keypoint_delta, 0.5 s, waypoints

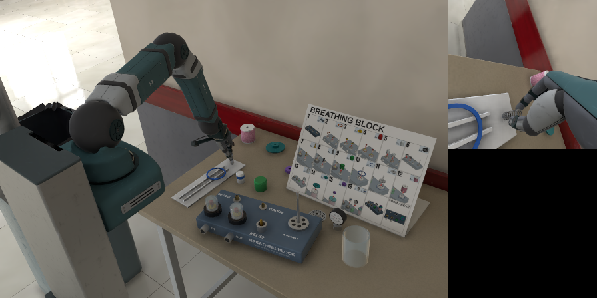R -86 947 1418, 24 97 -2, 11 0 99, 5, tips 16 31 124, 16 58 125, 7 45 66. Base. Camera 996, -6 54 84, 99 12 0

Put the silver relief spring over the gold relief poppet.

R501462496500499504499499495t501506498i501495499m500500500
